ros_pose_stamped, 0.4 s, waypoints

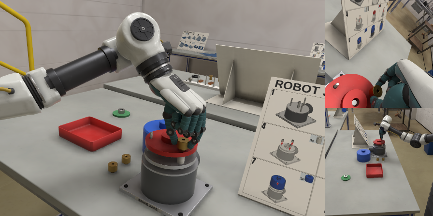R 497 -662 152, -1 -1 -100, 23 -97 1, 7, tips 16 32 123, 16 65 125, 6 43 67, -10 40 59, -21 40 54. Base. Camera 79 -900 387, 77 54 -33, 60 -80 8
pose: {position: {x: 0.4966, y: -0.6617, z: 0.1520}, orientation: {x: 0.993, y: 0.114, z: -0.005, w: 0.003}}
gripper: {position: 0.0073}
thumb: {thumb_x: 0.0157, thumb_y: 0.0319, thumb_z: 0.1231}
index: {index_x: 0.0159, index_y: 0.0651, index_z: 0.1251}
middle: {middle_x: 0.0064, middle_y: 0.0434, middle_z: 0.0670}
ring: {ring_x: -0.0095, ring_y: 0.0401, ring_z: 0.0593}
little: {little_x: -0.0210, little_y: 0.0402, little_z: 0.0540}
base: {forward: 0.0000, left: 0.0000, turn_left: 0.000}

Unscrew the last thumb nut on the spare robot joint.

pose: {position: {x: 0.4970, y: -0.6612, z: 0.1518}, orientation: {x: 0.938, y: 0.346, z: -0.003, w: 0.001}}
gripper: {position: 0.0000}
thumb: {thumb_x: 0.0166, thumb_y: 0.0414, thumb_z: 0.1202}
index: {index_x: 0.0177, index_y: 0.0511, index_z: 0.1211}
middle: {middle_x: 0.0064, middle_y: 0.0434, middle_z: 0.0640}
ring: {ring_x: -0.0095, ring_y: 0.0411, ring_z: 0.0573}
little: {little_x: -0.0210, little_y: 0.0411, little_z: 0.0520}
